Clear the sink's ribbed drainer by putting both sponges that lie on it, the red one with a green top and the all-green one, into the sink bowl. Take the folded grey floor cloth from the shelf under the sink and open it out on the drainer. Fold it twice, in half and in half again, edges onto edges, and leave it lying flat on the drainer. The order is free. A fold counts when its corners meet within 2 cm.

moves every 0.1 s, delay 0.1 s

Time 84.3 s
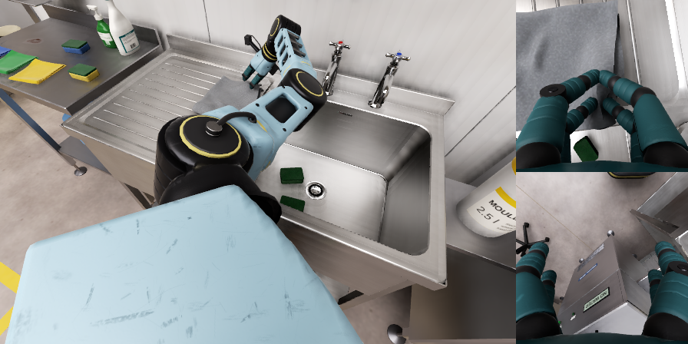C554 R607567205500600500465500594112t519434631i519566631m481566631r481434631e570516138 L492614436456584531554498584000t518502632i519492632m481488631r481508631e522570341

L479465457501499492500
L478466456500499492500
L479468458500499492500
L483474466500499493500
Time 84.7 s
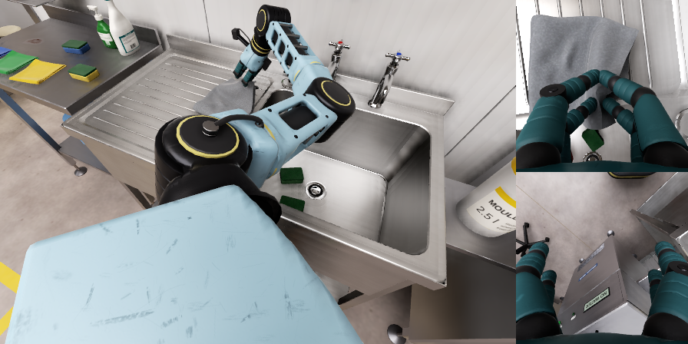C554 R607567205500600500465500594112t519434631i519566631m481566631r481434631e570516138 L486604423463587532553492584000t518502632i519492632m481488631r481508631e532567334

L487480475
L492488485
hold
hold
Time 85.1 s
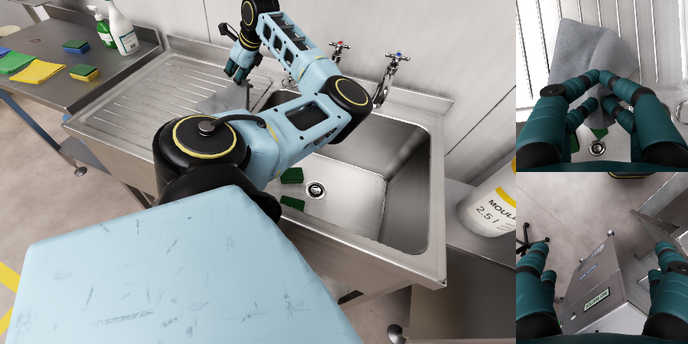C553 R606566206500600500466500594112t519434631i519566631m481566631r481434631e570516139 L483598417468589532553489584000t518502632i519492632m481488631r481508631e534565333

L499499498
L499499498500500499500
hold
hold
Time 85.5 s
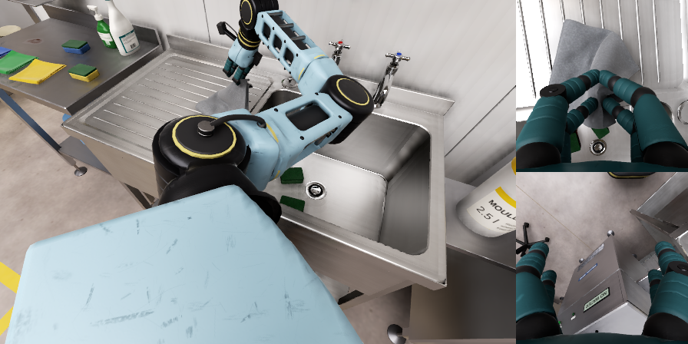C554 R607567205500600500465500594112t519434631i519566631m481566631r481434631e570516138 L482598415468589532552489584000t518502632i519492632m481488631r481508631e534565332

L500499499500500500500
hold
hold
L499499499
hold
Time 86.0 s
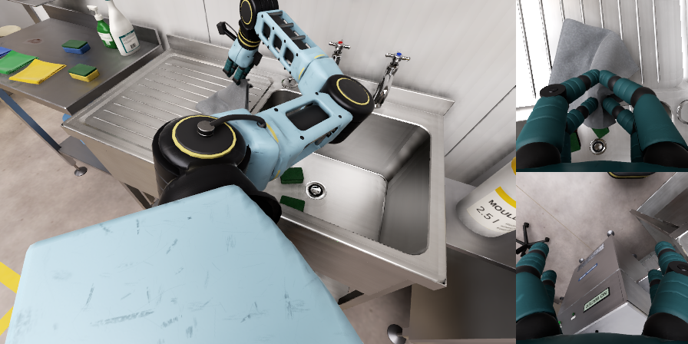C554 R607567205500600500465500594112t519434631i519566631m481566631r481434631e570516138 L482598415468589532552489584000t518502632i519492632m481488631r481508631e534565332

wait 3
L502501499
L505504498499501500500
L511509497499503501500
L516514497498504501500
L520517496498505502500
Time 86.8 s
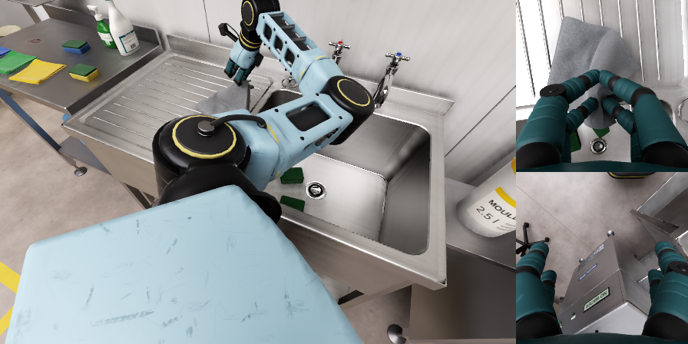C554 R607567205500600500465500594112t519434631i519566631m481566631r481434631e570516138 L484600415468589532554490584000t518502632i519492632m481488631r481508631e535566330

L523520497497505502500
L523521498497506502500
L523522499497506501500
L521523501498505501500
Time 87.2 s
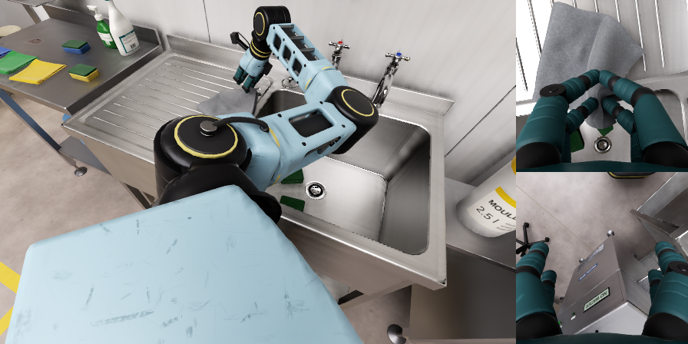C554 R607567205500600500465500594112t519434631i519566631m481566631r481434631e570516138 L491606415467589531559494581000t518502632i519492632m481488631r481508631e537569327

L519522503498505501500
L518521505498504501500
L517521506498504501500
L517521506498504501500
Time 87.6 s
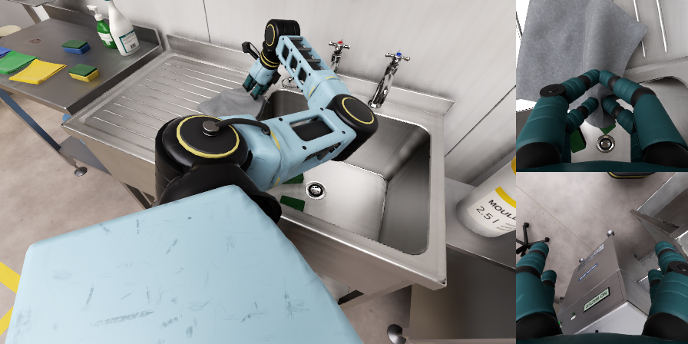C554 R607567205500600500465500594112t519434631i519566631m481566631r481434631e570516138 L498613416468590530563496578000t518502632i519492632m481488631r481508631e536572326

L516521506498505501500
L515520507499504501500
L514519507499504501500
L511515506499503501500
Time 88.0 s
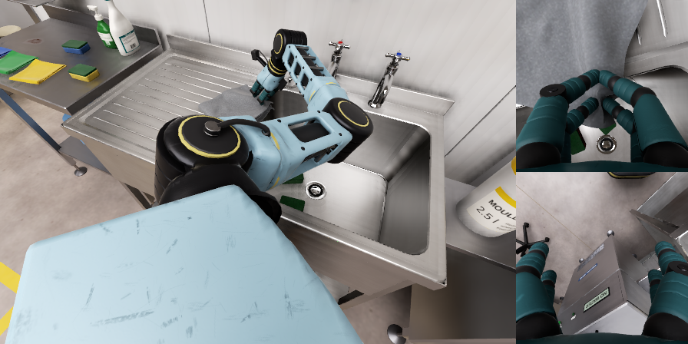C554 R607567205500600500465500594112t519434631i519566631m481566631r481434631e570516138 L503620418467590530566499575000t518502632i519492632m481489631r481508631e535574327

L508511503
hold
L502502500
hold
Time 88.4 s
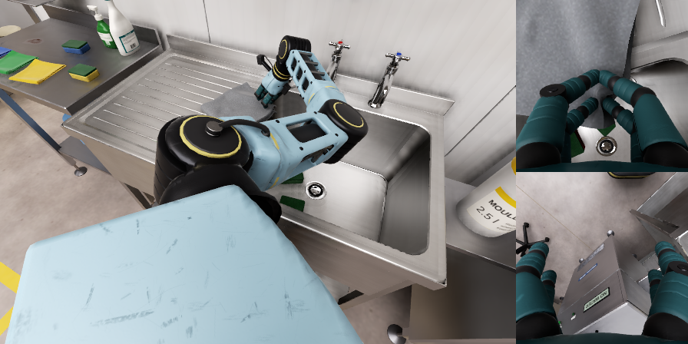C554 R607567205500600500465500594112t519434631i519566631m481566631r481434631e570516138 L506624420467590529567501574000t518502632i519492632m481489631r481508631e534574327

hold
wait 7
L498499501
L497499504500499500500
L494500509501498501500
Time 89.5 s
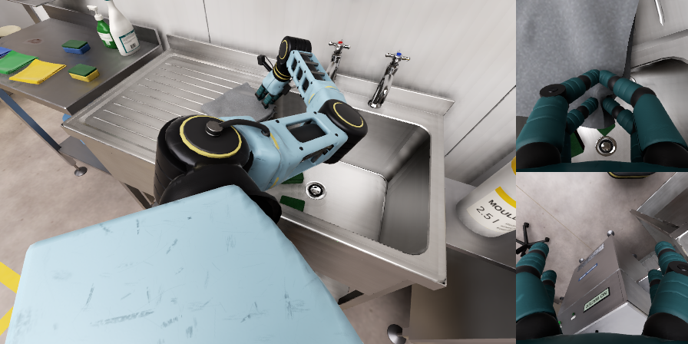C554 R607567205500600500465500594112t519434631i519566631m481566631r481434631e570516138 L506624420467590529568500574000t518502632i519492632m481489631r481508631e534574328

L491500514502497502500
L489500517502496502500
L488500519502495502500
L487500519502495502500
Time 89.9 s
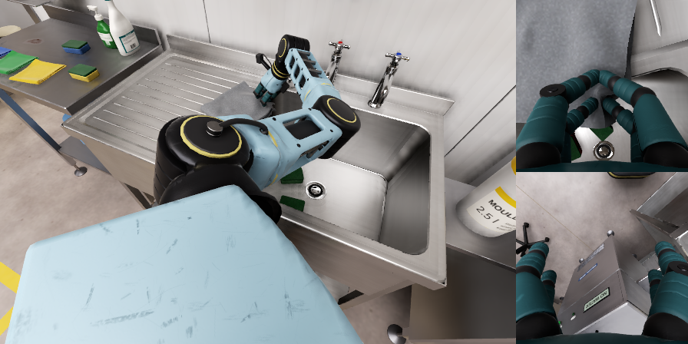C554 R607567205500600500465500594112t519434631i519566631m481566631r481434631e570516138 L503624424465589529565501576000t518502632i519492632m481489631r481508631e530574333

L487500519502495502500
L487500518503496502500
L487501517503496502500
L487501517503496502500
